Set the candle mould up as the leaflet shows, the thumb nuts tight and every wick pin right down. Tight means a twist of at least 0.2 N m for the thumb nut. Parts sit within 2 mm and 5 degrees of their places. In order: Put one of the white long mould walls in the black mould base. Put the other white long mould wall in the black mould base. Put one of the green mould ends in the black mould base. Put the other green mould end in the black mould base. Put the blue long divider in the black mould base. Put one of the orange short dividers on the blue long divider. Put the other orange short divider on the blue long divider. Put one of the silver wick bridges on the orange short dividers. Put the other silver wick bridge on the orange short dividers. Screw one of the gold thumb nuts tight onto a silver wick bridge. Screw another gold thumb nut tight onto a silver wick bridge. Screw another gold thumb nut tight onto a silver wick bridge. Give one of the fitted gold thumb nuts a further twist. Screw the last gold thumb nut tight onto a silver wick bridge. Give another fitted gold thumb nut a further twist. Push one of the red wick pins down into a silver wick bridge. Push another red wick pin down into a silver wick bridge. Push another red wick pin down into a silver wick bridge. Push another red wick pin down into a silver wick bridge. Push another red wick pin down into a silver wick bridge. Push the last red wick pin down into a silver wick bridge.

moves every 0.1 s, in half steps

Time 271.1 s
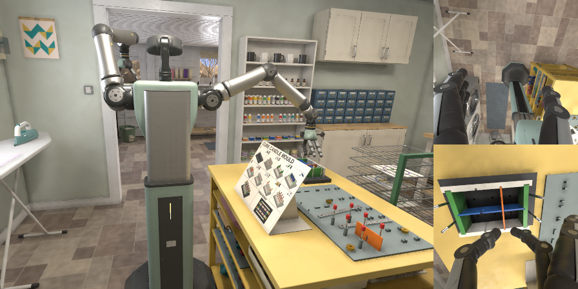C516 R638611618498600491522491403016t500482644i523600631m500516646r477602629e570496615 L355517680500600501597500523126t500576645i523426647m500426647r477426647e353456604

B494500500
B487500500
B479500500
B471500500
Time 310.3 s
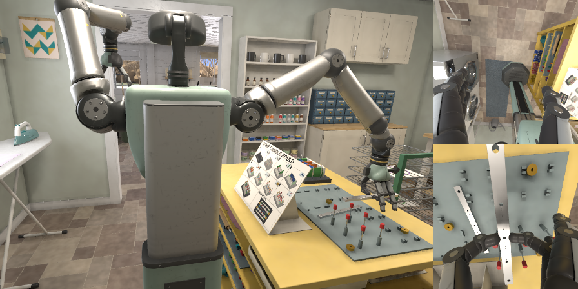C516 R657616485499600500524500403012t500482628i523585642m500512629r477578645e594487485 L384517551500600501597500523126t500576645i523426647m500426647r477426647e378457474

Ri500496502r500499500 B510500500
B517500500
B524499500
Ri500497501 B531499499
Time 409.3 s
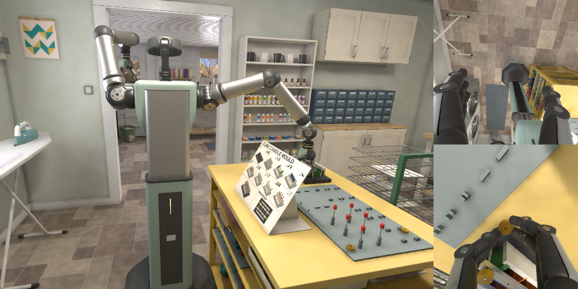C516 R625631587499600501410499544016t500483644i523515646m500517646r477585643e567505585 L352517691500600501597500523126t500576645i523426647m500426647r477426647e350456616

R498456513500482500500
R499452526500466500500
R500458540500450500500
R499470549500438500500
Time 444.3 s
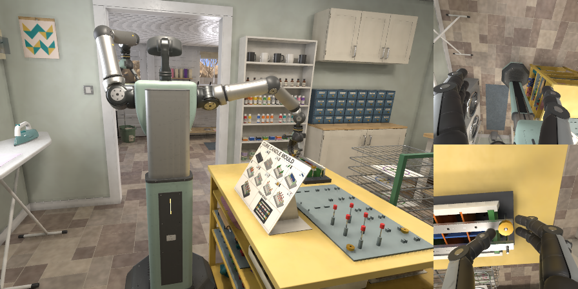C516 R631621652499600502467498594034t500473645i523525647m500525646r477600632e575513612 L352517691500600501597500523126t500576645i523426647m500426647r477426647e350456615

R495498504500386500500r500504497
R494496502500386500500
R492496501498388501500
R492498501500388500500r500501499
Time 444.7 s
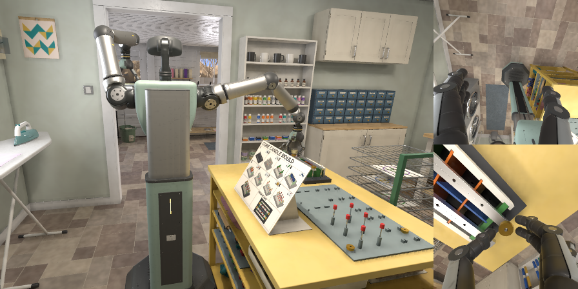C516 R630621653498600500407498537034t500473645i523525647m500525646r477602629e573508618 L352517691500600501597500523126t500576645i523426647m500426647r477426647e350456615

R492498501500388500500
R493498498500390500500
R492498496500390500500
R492498495500390500500
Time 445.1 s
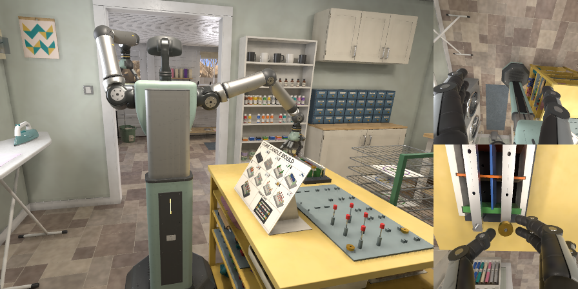C516 R628622653498600499410498456034t500473645i523525647m500525646r477603629e571504623 L352517691500600501597500523126t500576645i523426647m500426647r477426647e350456615

R491496493500386500500
R493496492500386500500
R495498491500388500500
R497498491500388500500
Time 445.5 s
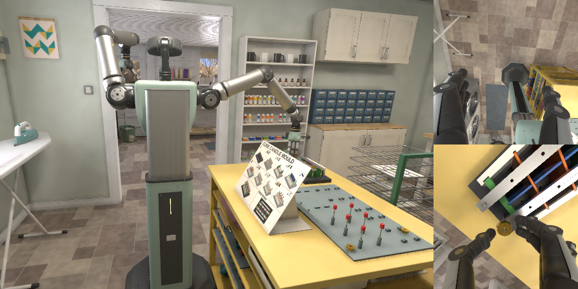C516 R627622652499600498474498404034t500473645i523525647m500525646r477603629e568500630 L352517691500600501597500523126t500576645i523426647m500426647r477426647e350456615

R498498490500390500500
R499498492500388500500
R499500492500396500500e493500522
R500498494500436500500
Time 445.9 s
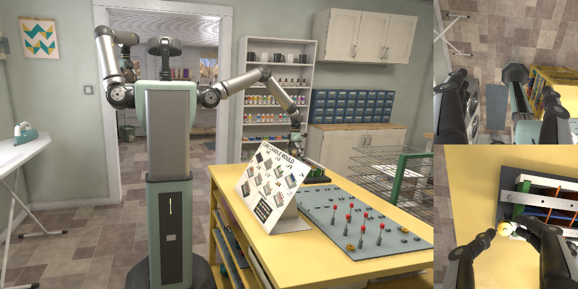C516 R627622650501600498548498413034t500473645i523525647m500525646r477603629e566498636 L352517691500600501597500523126t500576645i523426647m500426647r477426647e350456615

R501498496500476500500
hold
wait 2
R499496498t500504500i500496500m500497500
R499496496502500499500t500507500i500493500m500494500
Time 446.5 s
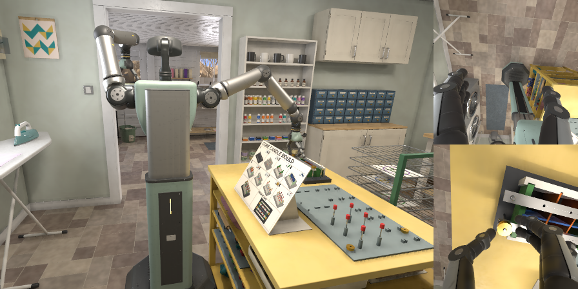C516 R628622650501600498552498415034t500473645i523524647m500525646r477603629e566498636 L352517691500600501597500523126t500576645i523426647m500426647r477426647e350456615

Rt500510500i500490500m500491500
Rt500507500i500495500m500490500
Rt500502500i500495500m500496500
Rt500499500i500496500m500496500
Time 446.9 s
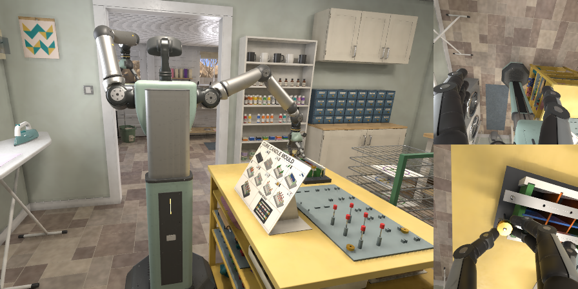C516 R628622650501600499552498415020t500479645i523516647m500517647r477603629e566498636 L352517691500600501597500523126t500576645i523426647m500426647r477426647e350456615

Rt500505498i500497499m500498499r500499501
R499498498500508500500t500510497i500495498m500495498r500495504
R498498501500544500500t500514495i500494497m500493497r500494505
R499498503500582500500t500512496r500494505
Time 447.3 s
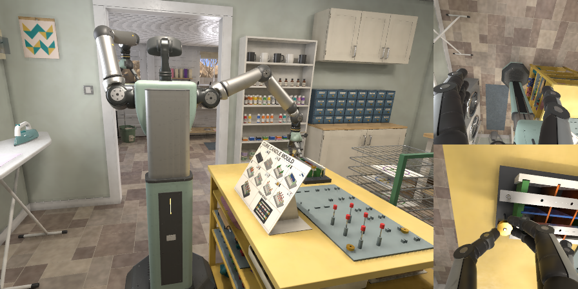C516 R627622651500600498532498405018t500481645i523512645m500516646r477598633e566498635 L352517691500600501597500523126t500576645i523426647m500426647r477426647e350456615

R499498503500600500500m500492497r500494505
R501498502502604499500r500494505
R501498502501604497500r500493505
R503498503500606500500r500493505
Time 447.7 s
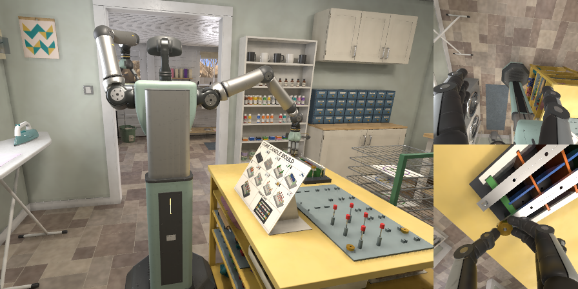C516 R627622652500600499458498409017t500481645i523512645m500516646r477591638e568500629 L352517691500600501597500523126t500576645i523426647m500426647r477426647e350456615

R505498502500606500500
R504498501500604500500m500491497r500496502
R506498498500604500500
R506498498500604500500
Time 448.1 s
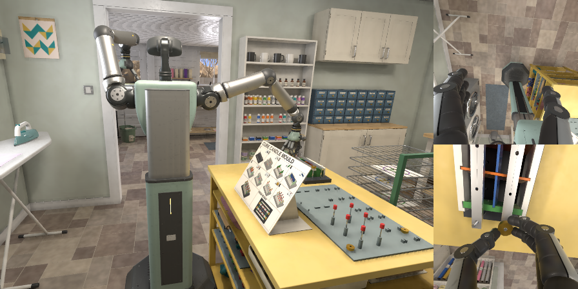C516 R628622653498600499406498465017t500482645i523512645m500517646r477586641e571503624 L352517691500600501597500523126t500576645i523426647m500426647r477426647e350456615

R507498495499604498500r500496502
R507498495499604498500r500495503
R506498494500602500500
R505498492502604499500
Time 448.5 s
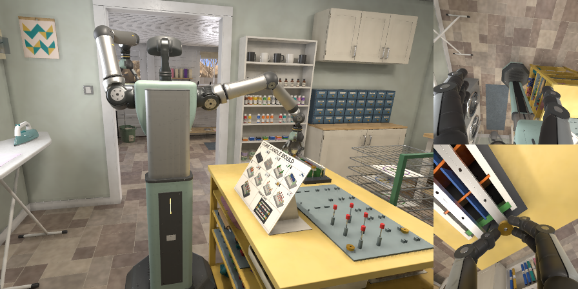C516 R630622653498600501409498540017t500482645i523512645m500517646r477582644e573508619 L352517691500600501597500523126t500576645i523426647m500426647r477426647e350456615

R504498492502604499500
R503498490500598500500
R502498493500560500500
hold
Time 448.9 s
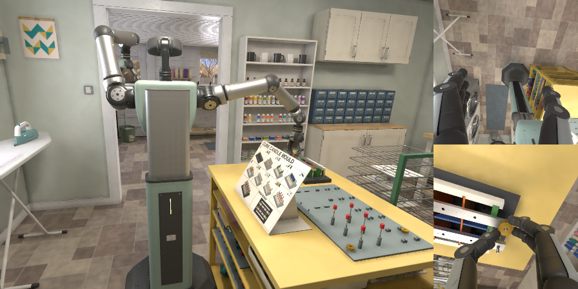C516 R631622652499600502444498583017t500482645i523513645m500517646r477581644e574511615 L352517691500600501597500523126t500576645i523426647m500426647r477426647e350456615

R499498496499504498500
hold
hold
R499498496500496500500t500507498i500496499m500492498
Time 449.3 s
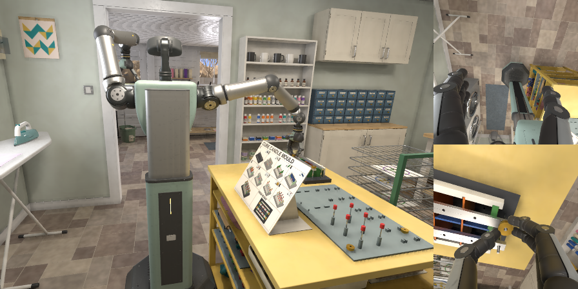C516 R631622652499600502445498583017t500482645i523513645m500517646r477581644e574511614 L352517691500600501597500523126t500576645i523426647m500426647r477426647e350456615

Rt500502499i500499499m500497499
R499498496500496500500t500499500i500501500m500501500
R499498496500488500500
R497498499500454500500t500499500i500501500
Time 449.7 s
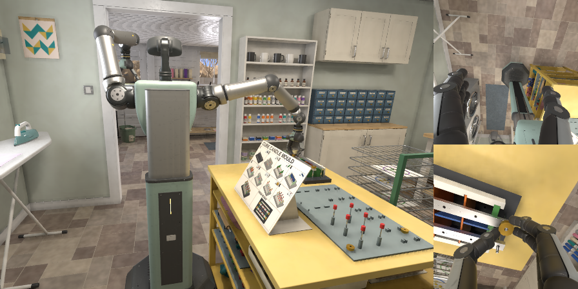C516 R631622652499600501437498578020t500481645i523515646m500519647r477581644e574511615 L352517691500600501597500523126t500576645i523426647m500426647r477426647e350456615

R494498502500418500500t500499500m500501500
R492496501500402500500t500497500i500503500m500502500
R492496501500398500500t500493500i500508500m500506499r500507496
R492496501500398500500t500492500i500509501m500507499r500512493
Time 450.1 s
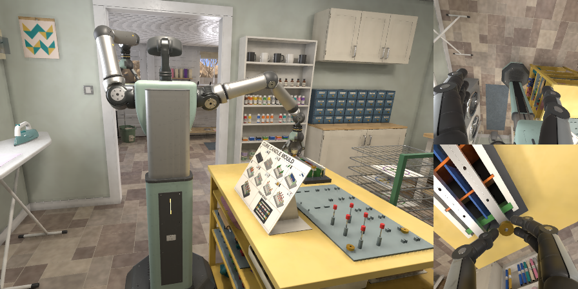C516 R630621653498600500401498516028t500477645i523519646m500523646r477584643e573507619 L352517691500600501597500523126t500576645i523426647m500426647r477426647e350456615

R491498499498396501500t500494500m500505500r500516489
R492500496500396500500t500497500i500504501m500501500r500514490
R492500495500404500500
R494498496500442500500m500499500r500507494
